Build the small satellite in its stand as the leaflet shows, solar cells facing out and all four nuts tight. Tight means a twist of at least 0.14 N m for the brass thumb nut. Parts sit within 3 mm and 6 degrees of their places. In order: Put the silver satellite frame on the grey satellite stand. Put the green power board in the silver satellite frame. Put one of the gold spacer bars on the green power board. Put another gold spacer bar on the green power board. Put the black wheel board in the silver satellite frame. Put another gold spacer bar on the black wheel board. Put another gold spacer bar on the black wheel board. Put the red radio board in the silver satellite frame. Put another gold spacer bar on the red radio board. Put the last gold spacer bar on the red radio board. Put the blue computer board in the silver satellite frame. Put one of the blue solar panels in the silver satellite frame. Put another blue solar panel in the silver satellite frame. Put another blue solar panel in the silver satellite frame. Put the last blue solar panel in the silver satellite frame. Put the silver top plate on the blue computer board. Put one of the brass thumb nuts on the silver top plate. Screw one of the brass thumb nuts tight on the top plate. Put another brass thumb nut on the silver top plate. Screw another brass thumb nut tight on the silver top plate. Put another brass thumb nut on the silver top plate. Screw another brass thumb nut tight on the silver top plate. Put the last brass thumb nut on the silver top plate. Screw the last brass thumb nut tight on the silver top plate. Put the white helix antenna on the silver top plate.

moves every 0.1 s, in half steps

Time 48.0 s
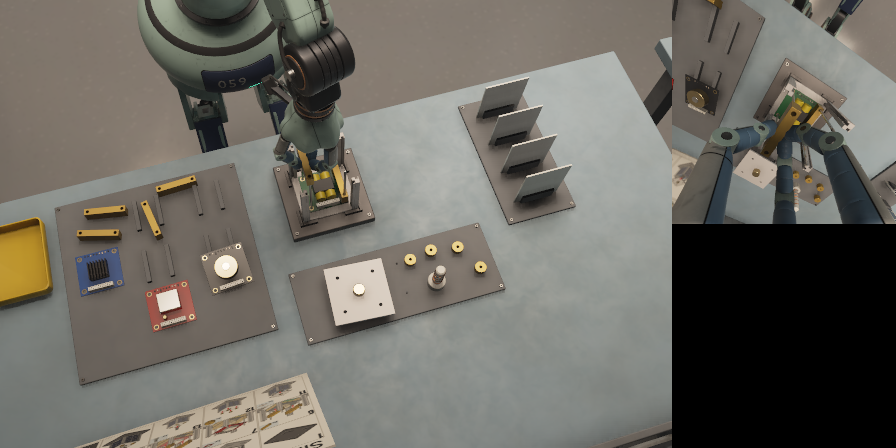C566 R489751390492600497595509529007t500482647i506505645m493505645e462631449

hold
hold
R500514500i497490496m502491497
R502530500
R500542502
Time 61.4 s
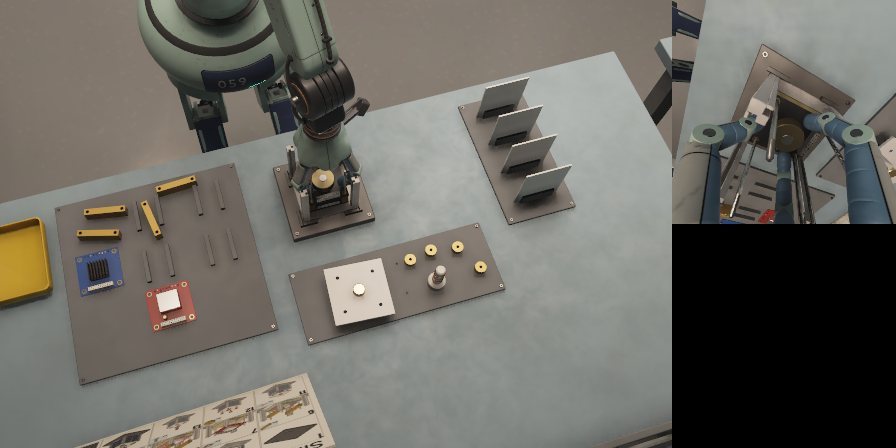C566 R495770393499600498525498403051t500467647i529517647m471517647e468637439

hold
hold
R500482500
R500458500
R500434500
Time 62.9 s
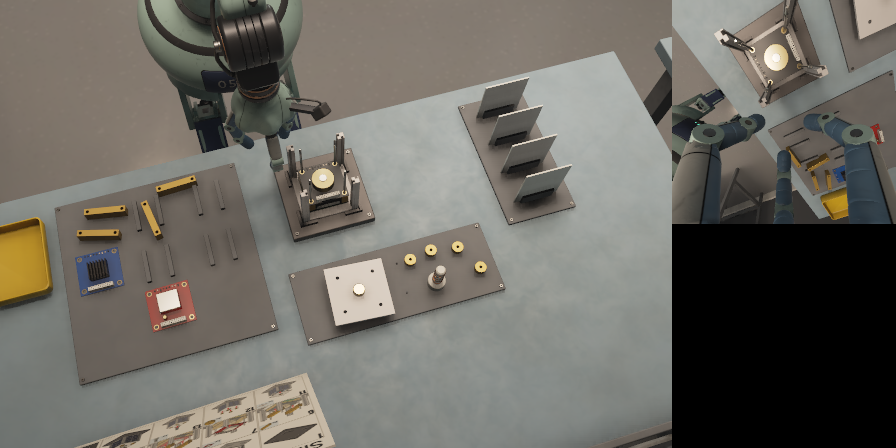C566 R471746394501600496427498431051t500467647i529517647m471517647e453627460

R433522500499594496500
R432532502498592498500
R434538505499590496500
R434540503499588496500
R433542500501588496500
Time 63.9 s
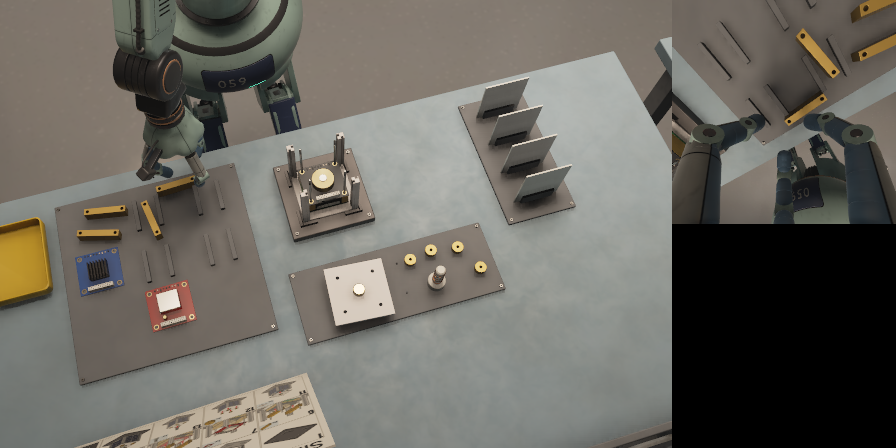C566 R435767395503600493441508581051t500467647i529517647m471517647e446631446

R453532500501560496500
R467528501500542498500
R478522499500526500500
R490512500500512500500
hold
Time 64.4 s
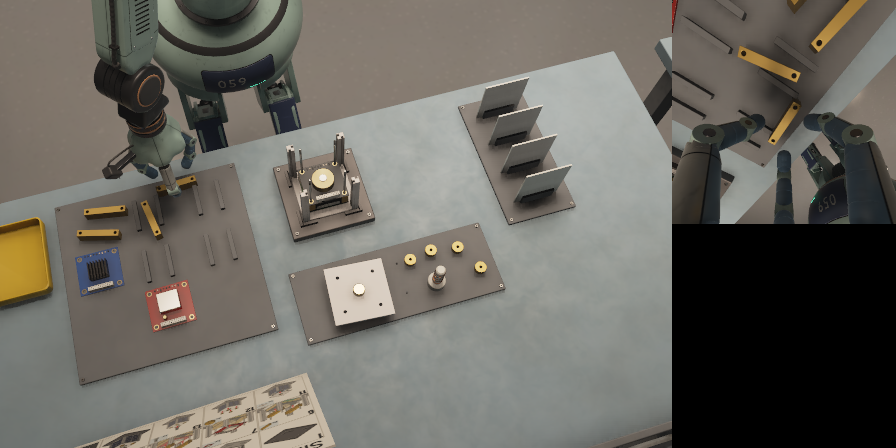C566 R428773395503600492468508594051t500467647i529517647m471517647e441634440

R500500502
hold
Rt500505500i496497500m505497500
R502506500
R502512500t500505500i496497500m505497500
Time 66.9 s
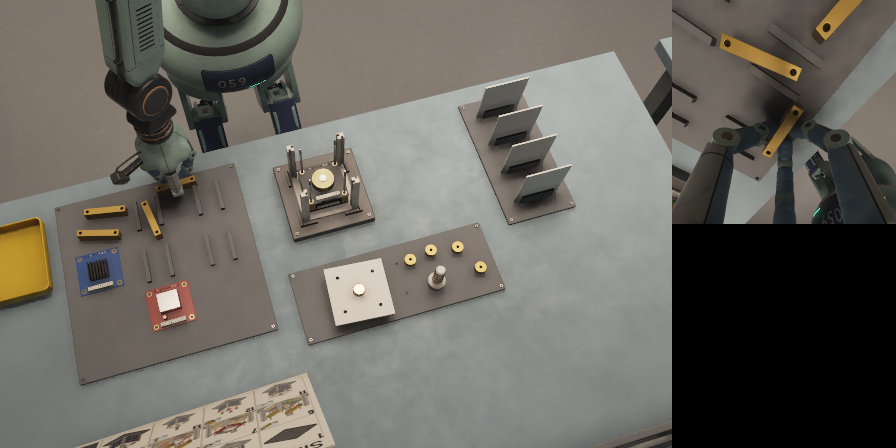C566 R429780396503600491468509594012t500483647i511508646m491507646e440638433

Rt500512495i487492493m512491492
hold
Rt500512495
R500496500i493493495
R502480500500498500500
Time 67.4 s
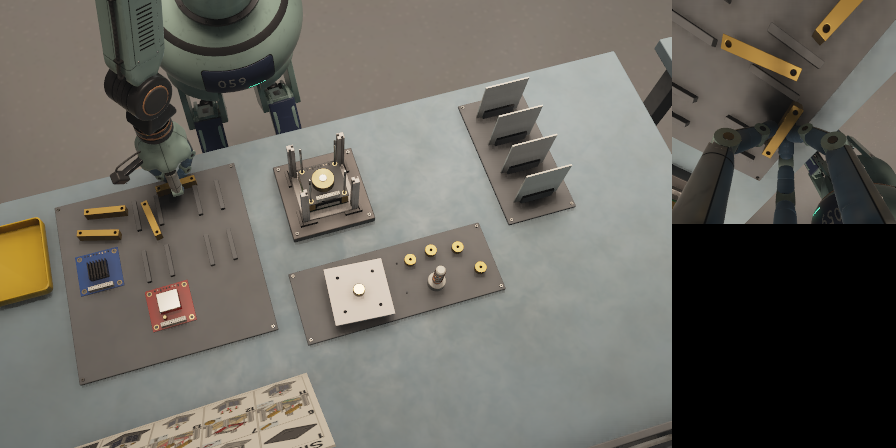C566 R429779396503600491468509594007t500484647i507507644m494507644e440638434

R508462500502494500500
R525442499502482500500
R546428497502470500500
R572426497502454502500
R593430497502444500500
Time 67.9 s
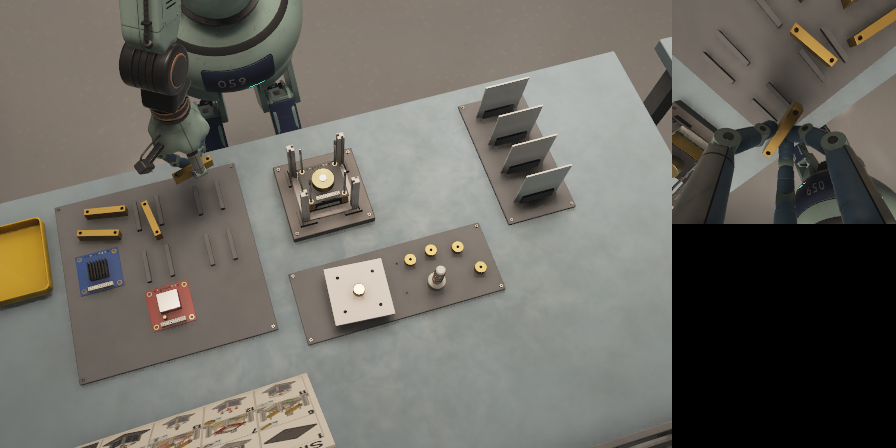C566 R442762396503600493442507581007t500484647i506507644m494507644e447630449

R601432495502440498500
R604434493502438498500
R602442493502438498500
R600450492502440498500
R591468494503446496500
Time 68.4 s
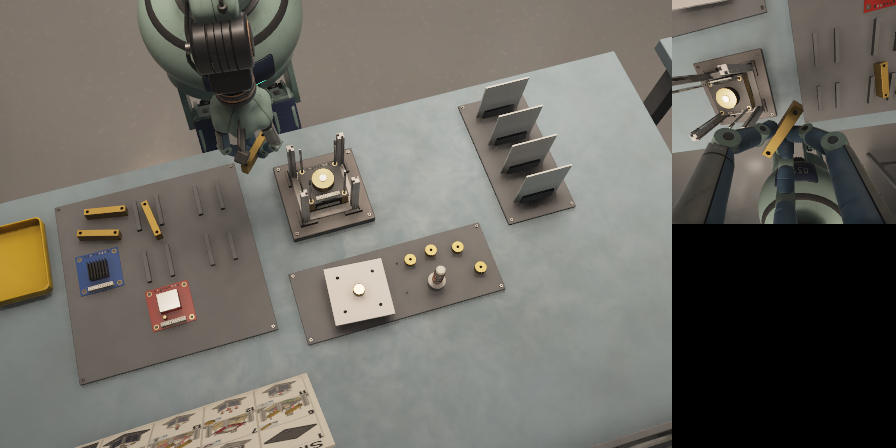C566 R469746394505600497407505537007t500484647i506507644m494507644e452627460

R588484498501448496500
R595494497501444496500
R603500495501438494500
R597504496501442494500
R582506499501450494500
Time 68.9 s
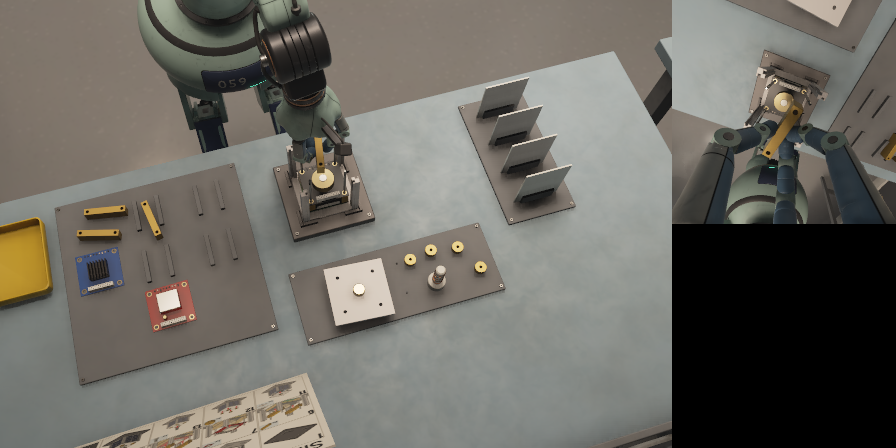C566 R494745393507600502401508485007t500484647i506507644m494507644e458629454

R557514500501466496500
R533520501501480496500
R515516499
R504506499498498498500
hold
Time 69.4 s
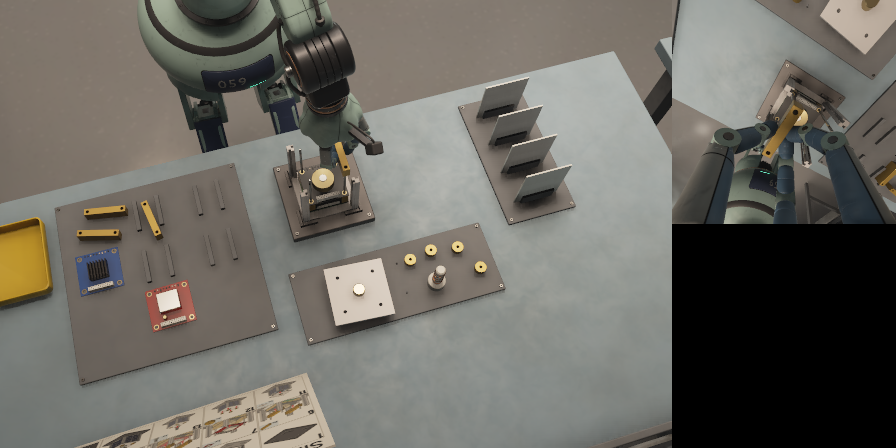C566 R500748393509600503404509472007t500484647i506507644m494507644e461631450

hold
hold
R499498506500500498500
R498496510498500498500
R496498509498500498500
R499504506
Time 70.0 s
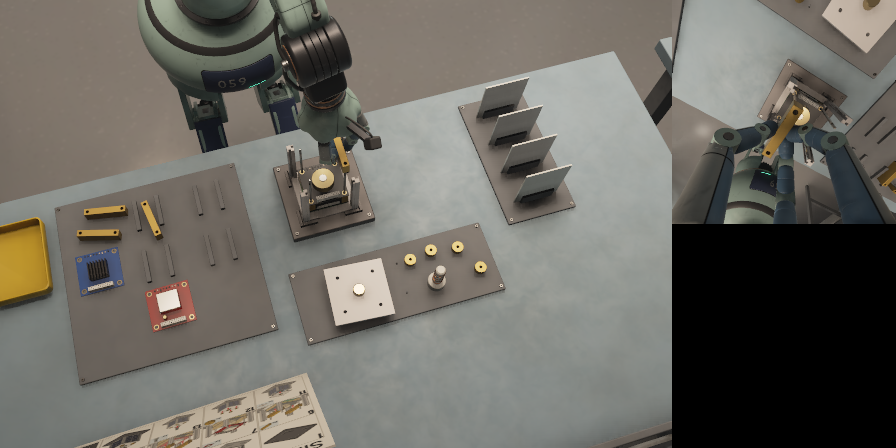C566 R500748394511599502404511473007t500484647i506507644m494507644e460630451

R500508502
R500510500
R500510500
R500510502
R500508502
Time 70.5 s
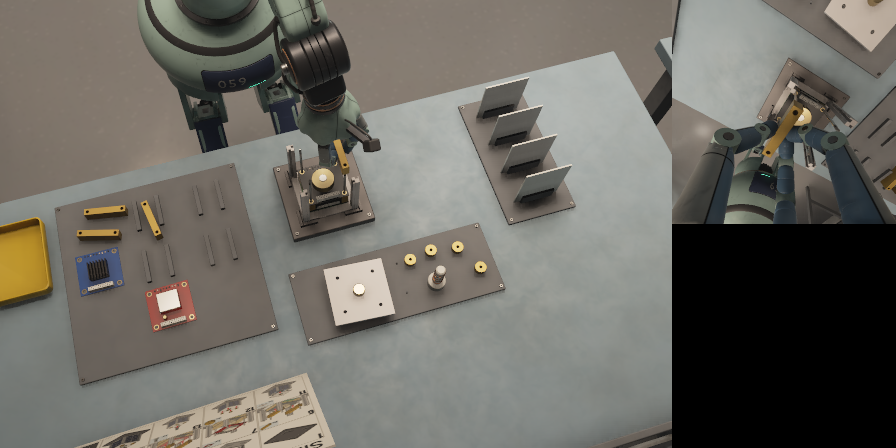C566 R500750395511599502404511472007t500484647i506507644m494507644e461631450

hold
hold
hold
R500514502
R497530504
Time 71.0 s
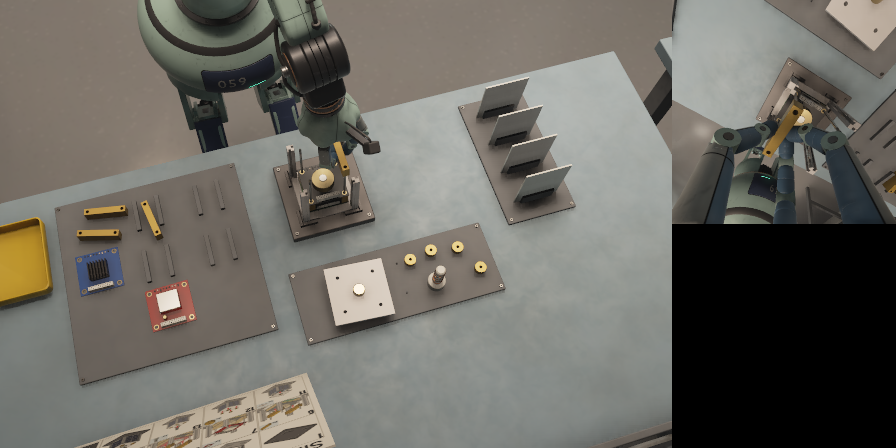C566 R500753395511599502404511472007t500484647i507507644m494507644e461631449

R497544504
R500548502
R500546502
R498540502
R498530502
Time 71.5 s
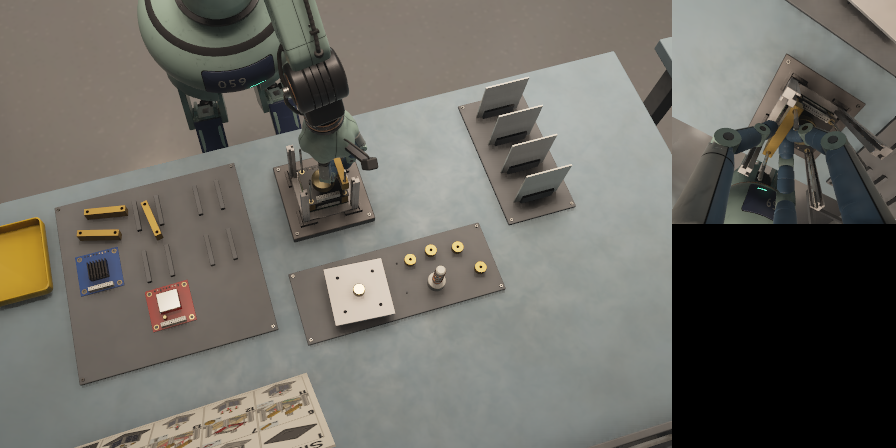C566 R500764395511599502404511472007t500484647i507507644m494507644e465635442

R500520502
R500510502
hold
hold
Rt500509496i494495496m505494496
Rt500503499i498498499m502498499
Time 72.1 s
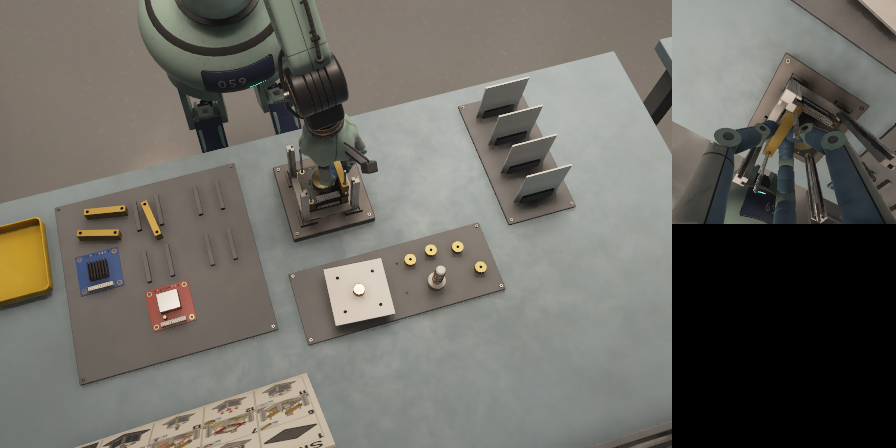C566 R500766395511599502404511472007t500483647i507507644m494507644e466636441

R500502502t500499500i501501500m499501500
Rt500497500i503502500m497502500
Rt500495500i504502500m495502500
Rt500495499i507502501m490503501
Rt500498500i507502502m491502502
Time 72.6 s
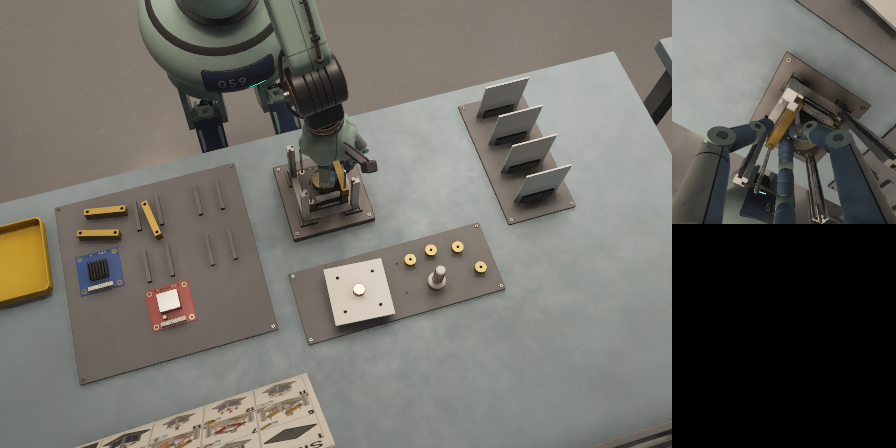C566 R500766395511599502404511472020t500477647i513509645m487510645e466636441

Rt500501500i506502502
Ri504501501m496501501
hold
hold
hold
R500476498
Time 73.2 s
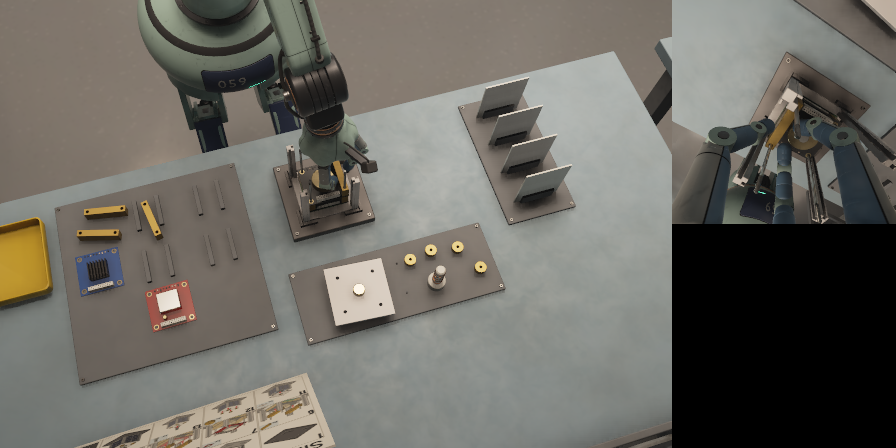C566 R500766395511599502404511472025t500479647i517510646m482511646e466636441

R498452498
R498432498i501500500
R496422499
R480430498
R458444493500498502500
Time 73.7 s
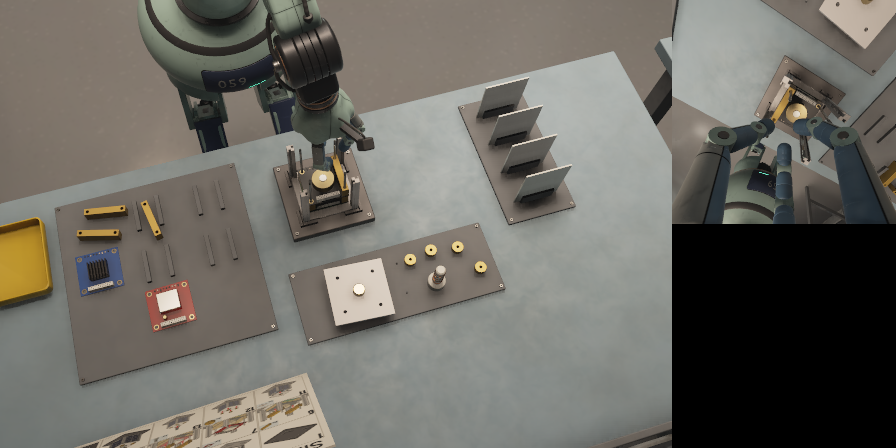C566 R497747394511599501405511472026t500479647i518510646m482511646e460630451

R426472485499494504500
R397496474499492504500
R381516471499492504500
R379528475499492506500
R381536475498492508500
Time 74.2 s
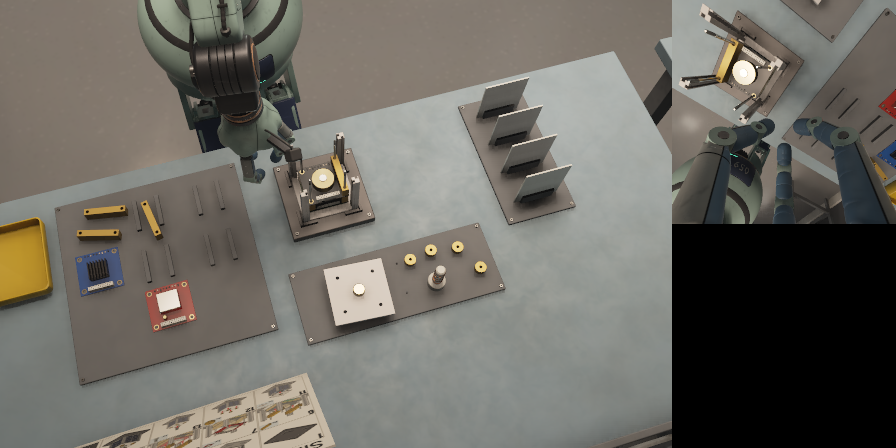C566 R467749388508600501406508465026t500479647i518510646m482511646e453629452

R385544472498492508500
R385552472498492508500
R391554475499492506500
R391556475499492506500
R391558475498494508500
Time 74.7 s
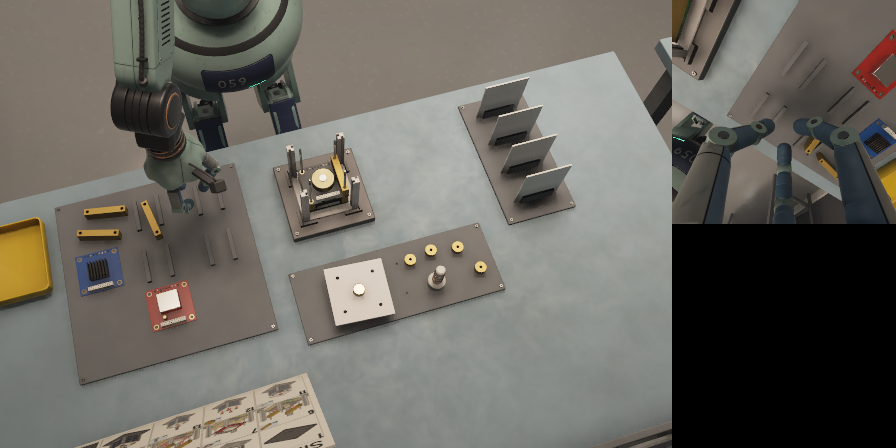C566 R436763381503600501409504459026t500479647i518510646m482511646e446634439

R401552477499494506500
R421542479499494506500
R442532486
R459524489497498504500
R479512494
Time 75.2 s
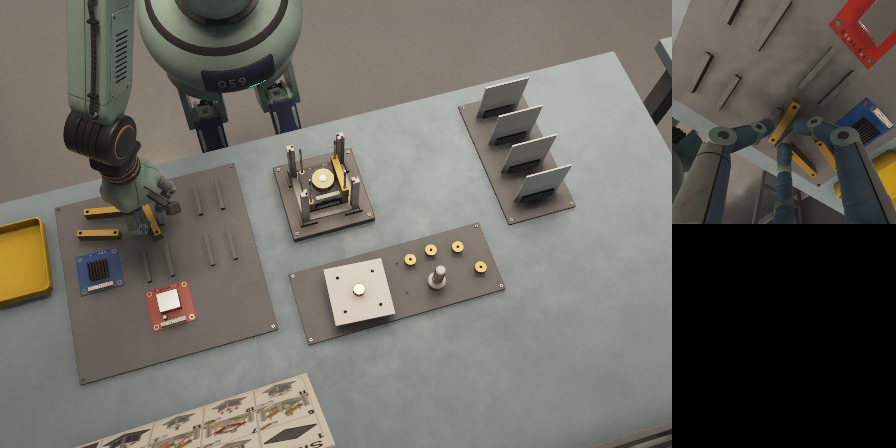C566 R419772377501600500410501456026t500479647i518510646m482511646e437641428

hold
hold
hold
R500516502t500496499i503502500m496502500
R500530502502498500500
